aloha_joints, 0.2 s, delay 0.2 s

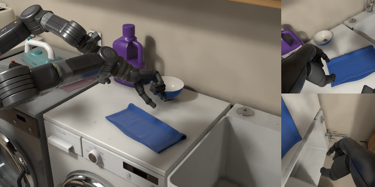R joints 129 14 -121 63 -111 53 -168, 758 -152 1042, 45 -61 -65, 82 56 4, 23, tips 15 21 124, 15 73 126, 6 44 74, -10 40 66, -21 39 60. L joints 129 18 -101 83 77 -80 108, 628 38 1044, 21 -30 -93, -82 -58 0, 22, tips 15 -21 124, 15 -73 125, 6 -44 74, -9 -40 66, -21 -39 59. Torso joints 179. Camera 531 -1107 1615, 15 86 -49, 99 -17 1
[2.244, 0.320, -1.755, 1.454, 1.341, -1.401, 1.887, 0.23, 0.015, -0.021, 0.124, 0.015, -0.073, 0.125, 0.006, -0.044, 0.074, -0.009, -0.040, 0.066, -0.021, -0.039, 0.059, 2.246, 0.236, -2.105, 1.103, -1.934, 0.922, -2.931, 0.24, 0.015, 0.021, 0.124, 0.015, 0.073, 0.126, 0.006, 0.044, 0.074, -0.010, 0.040, 0.066, -0.021, 0.039, 0.060, 0.179]

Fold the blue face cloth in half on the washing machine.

done
